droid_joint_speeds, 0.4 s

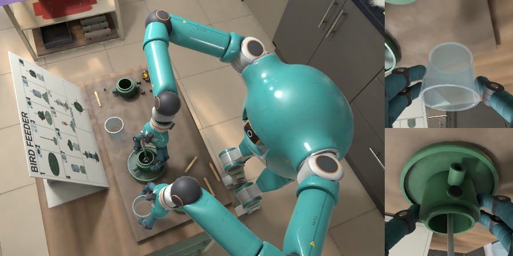R joints 125 61 -80 115 84 -71 -34, 529 -40 59, 40 22 -89, -49 87 -1, 61, tips 0 -39 145, 12 40 147, -12 39 147. L joints 123 70 -75 106 -89 72 127, 584 122 101, 41 -23 -88, 47 88 0, 56, tips 0 39 145, 12 -34 147, -12 -34 146. Torso joints 380. Base. Camera 597 357 1019, -23 -41 -88, -93 37 7

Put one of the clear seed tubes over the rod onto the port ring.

[0.00, -0.01, 0.00, 0.00, -0.01, 0.00, 0.02, 0.48, 0.000, -0.030, 0.003, 0.000, 0.013, 0.000, 0.000, 0.040, 0.004, 0.25, -0.16, 0.12, -0.16, 0.16, 0.28, 0.05, 0.68, 0.000, -0.016, -0.002, 0.000, 0.010, -0.002, 0.000, 0.013, -0.004, 0.000, 0.000, 0.000, 0.000]
